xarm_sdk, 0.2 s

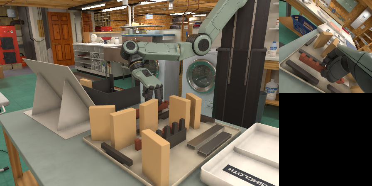R 512 -306 69, 0 0 -100, 35 94 0, 8, tips 20 42 147, 31 69 150, 8 70 149, -14 52 67. Base. Camera 1277 37 370, -85 -45 -28, -46 89 -2
arm.set_servo_cartesian([511.6, -305.9, 69.0, 180.0, 0.0, 159.4])
arm.set_gripper_position(59)
arm.move_thumb(20.1, 42.2, 147.3)
arm.move_index(30.9, 69.1, 149.7)
arm.move_middle(8.2, 69.7, 148.9)
arm.move_ring(-13.8, 52.2, 67.3)
base.move(0.0, 0.0, 0.0)

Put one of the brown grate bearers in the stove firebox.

arm.set_servo_cartesian([500.0, -325.5, 97.0, 179.3, -0.5, 154.5])
arm.set_gripper_position(0)
arm.move_thumb(23.2, 69.2, 136.2)
arm.move_index(28.1, 54.4, 143.9)
arm.move_middle(7.2, 57.1, 143.0)
arm.move_ring(-13.8, 52.3, 67.3)
base.move(0.3, 0.0, 0.0)
